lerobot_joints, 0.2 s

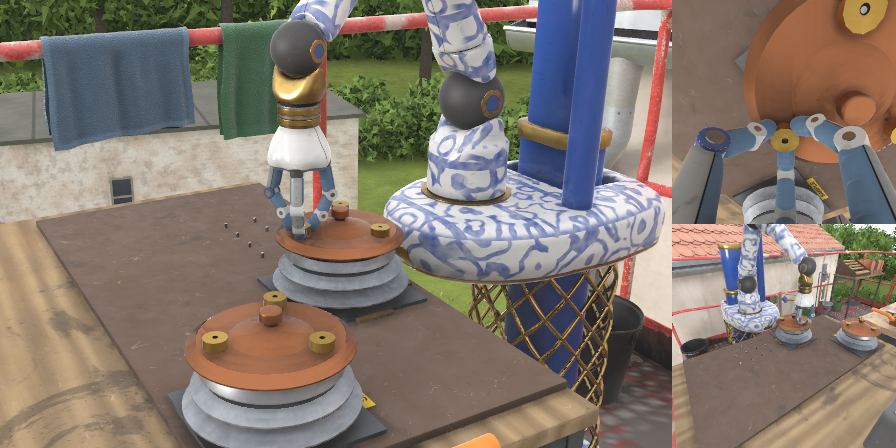R joints -2 18 16 113 -7 50 -95, 450 111 933, 0 -1 -100, -45 89 0, 20, tips 0 -17 146, 17 6 146, -16 12 147. Torso joints 495. Base. Camera 955 1092 1361, -46 -81 -36, -87 50 0
{"j1.pos": -2.4, "j2.pos": 18.0, "j3.pos": 15.8, "j4.pos": 112.7, "j5.pos": -6.7, "j6.pos": 50.3, "j7.pos": -94.9, "grip.pos": 14, "thumb_x.pos": 0.0, "thumb_y.pos": -16.8, "thumb_z.pos": 145.8, "index_x.pos": 16.7, "index_y.pos": 6.1, "index_z.pos": 146.0, "middle_x.pos": -16.2, "middle_y.pos": 11.8, "middle_z.pos": 146.5, "t1.pos": 494.7, "forward.pos": 0.0, "left.pos": 0.0, "turn_left.pos": 0.0}

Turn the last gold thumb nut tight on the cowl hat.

{"j1.pos": -6.7, "j2.pos": 17.9, "j3.pos": 10.7, "j4.pos": 112.3, "j5.pos": -4.4, "j6.pos": 50.5, "j7.pos": -68.0, "grip.pos": 4, "thumb_x.pos": 0.0, "thumb_y.pos": -7.1, "thumb_z.pos": 141.2, "index_x.pos": -1.0, "index_y.pos": 0.9, "index_z.pos": 137.1, "middle_x.pos": -1.3, "middle_y.pos": -1.2, "middle_z.pos": 137.5, "t1.pos": 494.7, "forward.pos": 0.0, "left.pos": -0.1, "turn_left.pos": 0.0}
